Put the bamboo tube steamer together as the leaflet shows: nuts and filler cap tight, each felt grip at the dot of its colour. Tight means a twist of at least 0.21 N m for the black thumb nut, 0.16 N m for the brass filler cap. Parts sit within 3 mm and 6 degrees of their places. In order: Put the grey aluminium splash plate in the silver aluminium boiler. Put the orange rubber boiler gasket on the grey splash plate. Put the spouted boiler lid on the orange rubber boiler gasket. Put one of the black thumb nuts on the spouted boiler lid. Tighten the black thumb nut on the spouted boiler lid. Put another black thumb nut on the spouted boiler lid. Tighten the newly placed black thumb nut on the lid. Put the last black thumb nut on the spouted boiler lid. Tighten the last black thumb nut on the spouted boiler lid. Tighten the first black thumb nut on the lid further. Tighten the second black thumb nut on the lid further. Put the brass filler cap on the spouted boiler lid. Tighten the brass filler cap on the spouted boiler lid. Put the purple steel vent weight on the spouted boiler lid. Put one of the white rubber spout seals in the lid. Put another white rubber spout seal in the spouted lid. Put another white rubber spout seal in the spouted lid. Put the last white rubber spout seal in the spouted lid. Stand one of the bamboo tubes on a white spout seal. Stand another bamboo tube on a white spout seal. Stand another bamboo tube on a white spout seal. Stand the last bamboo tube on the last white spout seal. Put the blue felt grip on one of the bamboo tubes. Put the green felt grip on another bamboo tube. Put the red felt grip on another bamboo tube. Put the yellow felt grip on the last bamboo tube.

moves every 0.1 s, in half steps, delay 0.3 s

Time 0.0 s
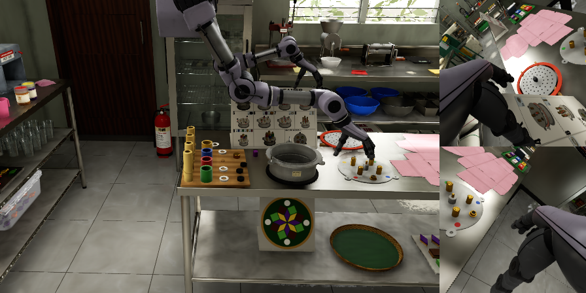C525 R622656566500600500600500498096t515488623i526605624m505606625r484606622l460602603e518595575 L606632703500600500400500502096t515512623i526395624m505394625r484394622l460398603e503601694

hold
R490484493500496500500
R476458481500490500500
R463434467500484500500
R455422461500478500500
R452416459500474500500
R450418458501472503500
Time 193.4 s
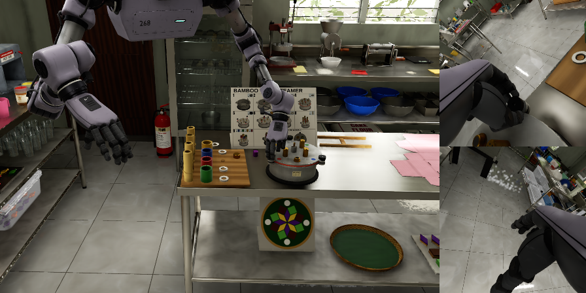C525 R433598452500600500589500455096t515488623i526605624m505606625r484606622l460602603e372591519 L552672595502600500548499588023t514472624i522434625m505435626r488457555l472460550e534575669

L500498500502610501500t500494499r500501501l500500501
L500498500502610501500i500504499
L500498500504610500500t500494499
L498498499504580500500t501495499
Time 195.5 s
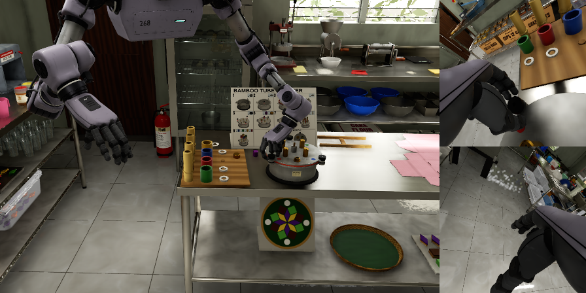C525 R433598452500600500589500455096t515488623i526605624m505606625r484606622l460602603e372591519 L552672595501600501580499559040t515481625i523426625m505426625r489459562l473462556e535578664

L496500498496400498500
L496500498496406498500
L498500499499412497500
L498498499499412497500
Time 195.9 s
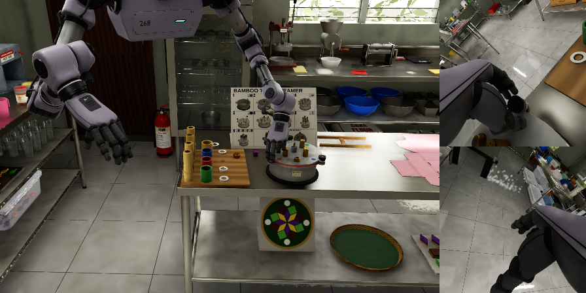C525 R433598453500600500589500455096t515488623i526605624m505606625r484606622l460602603e372591519 L552672595499600502514498599041t515481625i523426625m505425625r489460566l473462559e523575674

L498498499499412497500
L498500499499410497500
L499502497499410497500
L499502497501402498500
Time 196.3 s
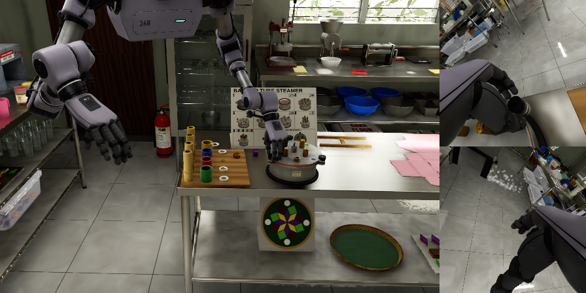C525 R433598452500600500589500455096t515488623i526605624m505606625r484606622l460602603e372591519 L552672595499600501460499592041t515481625i523426625m505425625r489460566l473462559e506580674

L498500499501390498500
L499500497502386496500
L501500498502386496500
L501500498501384498500
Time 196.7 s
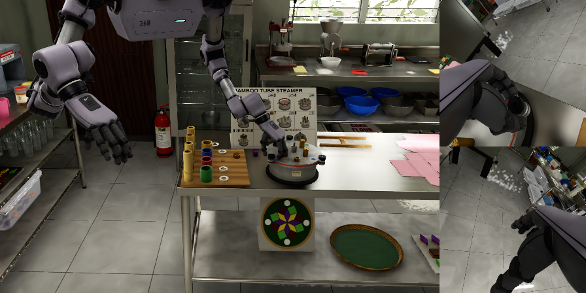C525 R433598453500600500589500455096t515488623i526605624m505606625r484606622l460602603e372591519 L552672595498600500407498538041t515481625i523426625m505425625r489460566l473462559e486590662

L500500500503384499500
L500500500502384501500
L501498498502386501500
L500498500504386502500
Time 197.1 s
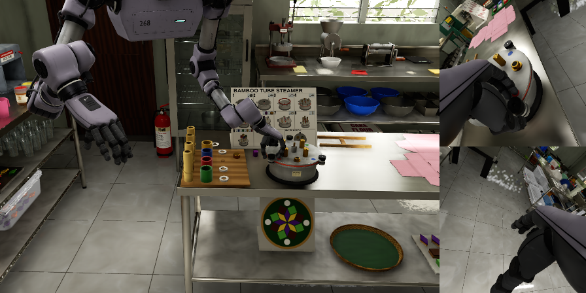C525 R433598452500600500589500455096t515488623i526605624m505606625r484606622l460602603e372591519 L552672594499600499409499458041t515481625i523426625m505425625r489460566l473462559e482599644

L500498500504394502500
L500498500504432502500
hold
hold
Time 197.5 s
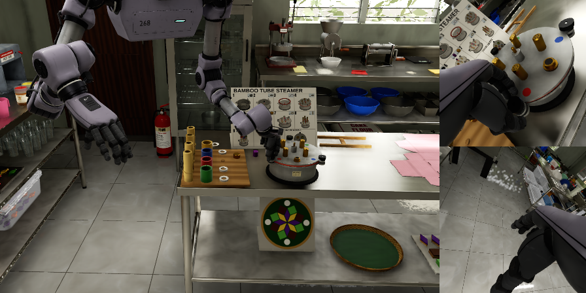C525 R433598452500600500589500455096t515488623i526605624m505606625r484606622l460602603e372591519 L552672594500600498468498405041t515481625i523426625m505425625r489460566l473462559e493604630

hold
Lt500497500i500501500m500502500
L500500500500504500500t500494500i500505500m500505500
L500500500500506500500t500494500m500505500
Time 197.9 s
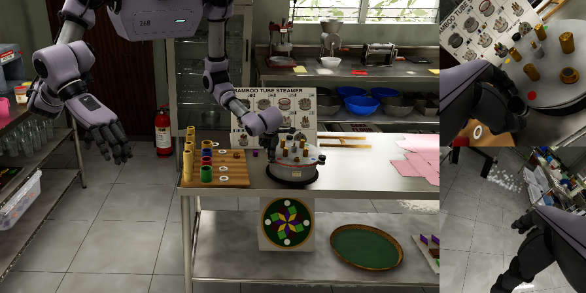C525 R433598452500600500589500455096t515488623i526605624m505606625r484606622l460602603e372591519 L552672594500600499488499401041t515481625i523426625m505425625r489460566l473462559e496605628

L500500500500512500500t500494500i500504500m500505500
L500500500500548500500t500495500i500504500m500505500
L499502502500588500500i500504500m500505500
L496502503500610500500t500495499i500502500m500502499
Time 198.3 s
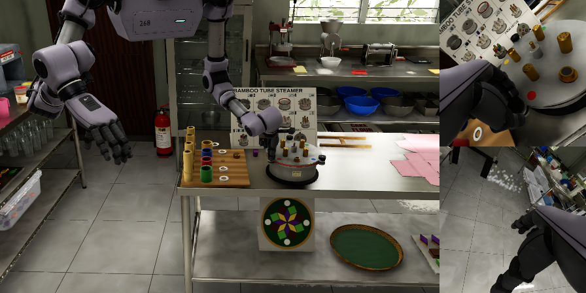C525 R433598452500600500589500455096t515488623i526605624m505606625r484606622l460602603e372591519 L552672594500600500485499401031t515476625i523430625m505430625r489460566l473462559e496605628

L499500502501616498500t501487496i500504499m500504498r500500498l500500498
L500500500499618497500t501481494i499507498m500506497r500500497
L499500502498616499500t501485495i500506498m500505498l500500497
L502498501498616499500t500486496i499507498m500506498r500500497
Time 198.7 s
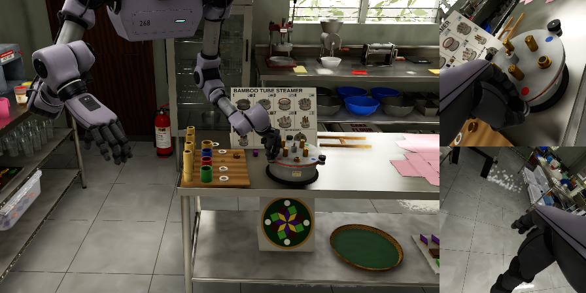C525 R433598452500600500589500455096t515488623i526605624m505606625r484606622l460602603e372591519 L552672594499600500424499435024t516473625i522433625m505434625r489460565l473462559e484601639

L504498502498614499500r500500497l500500498
L502498501497616501500l500500498
L502498501497612501500t500485496r500500497l500500498
L502498501497606501500
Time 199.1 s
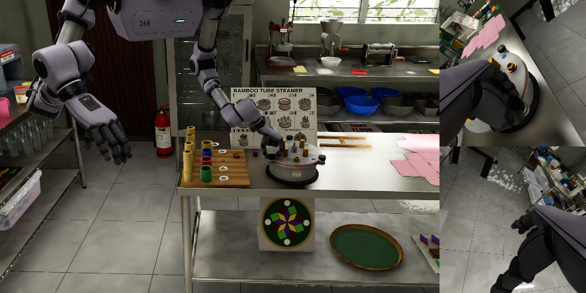C525 R433598452500600500589500455096t515488623i526605624m505606625r484606622l460602603e372591519 L552672594499600501401499512023t516472624i522433625m505434624r489460561l473462556e483592658

L502498501497596501500m500505499r500499497l500499498
L502498501497590501500
L503498499498588499500t500487497r500499498l500499498
L503500499500588500500i500506499r500499499
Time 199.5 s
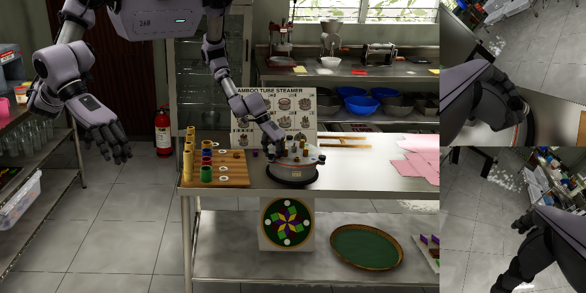C525 R433598453500600500589500455096t515488623i526605624m505606625r484606622l460602603e372591519 L552672595500600501435499576023t515471624i522433625m505434625r488459558l473462554e497584671

L503500499499592502500t500488497r500499499l500499499
L503498499499594502500i500505499m500504499r500499499l500499499
L501498498501600503500t500489497
L501498498501606503500t499490498m500503499l500499499
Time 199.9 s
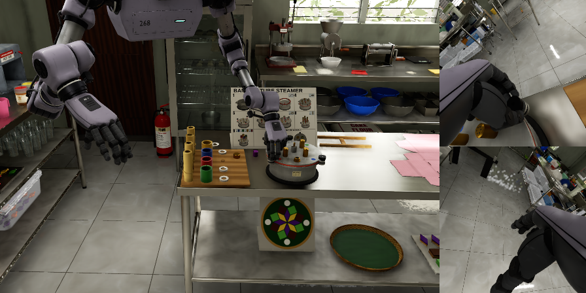C525 R433598453500600500589500455096t515488623i526605624m505606625r484606622l460602603e372591519 L552672595501600501485499599023t515472624i522433625m505434625r488458556l473461552e511579675

L502498496500612504500t499491498i500504499
L502498496500616504500
L502498496501616503500
L499498497501616503500t499492498m500503499
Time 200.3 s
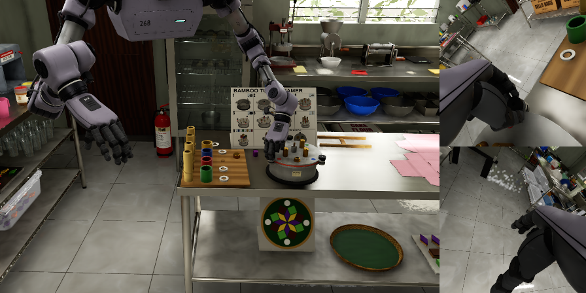C525 R434599453500600500589500455096t515488623i526605624m505606625r484606622l460602603e372591519 L552672595502600500563499577023t515472625i522433625m505434625r488457556l472460551e534576667

L499498497502614501500
L499500497502612501500i500503499
L499498497502594501500l500500501
L496498498504552502500
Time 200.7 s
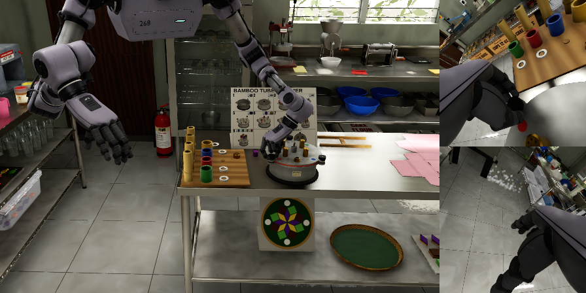C525 R434598453500600500589500455096t515488623i526605624m505606625r484606622l460602603e372591519 L552672595501600499600499506023t515472625i522433625m505434625r488457556l472460551e532590650

Lt500491497i500504499
L498498499
Lt500490497
L498500499500498500500t500494499i500502500m500501500
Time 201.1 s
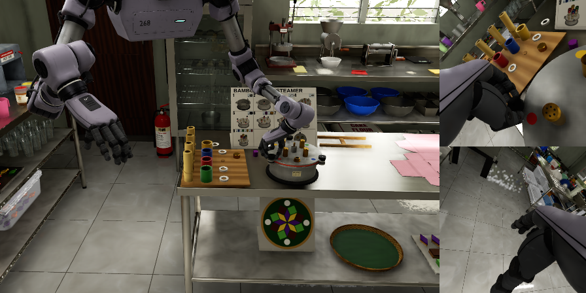C525 R434598452500600500589500455096t515488623i526605624m505606625r484606622l460602603e372591519 L552672595500600499593500463024t515472624i522433625m505434625r488457556l472460551e526597640

L498500499500496500500t500499500i500501500m500501500
L498500499500496500500t500501500i500499500m500499500
L498500499500496500500
L498500499500474500500t500501500i500498500m500498500
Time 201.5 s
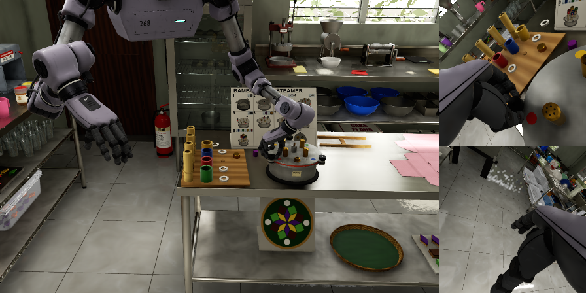C525 R433598453500600500589500455096t515488623i526605624m505606625r484606622l460602603e372591519 L552672595500600500594500465024t515473624i522433625m505434625r488457556l472460551e526597640

L500502500500434500500t500501500m500498500
L501500503500402500500t500504500i500495500m500495500
L501498503500388500500t500507500i501494500m500494500r500502504l500502503
L499498502497384501500t500506500m500494500r500503506l500501504
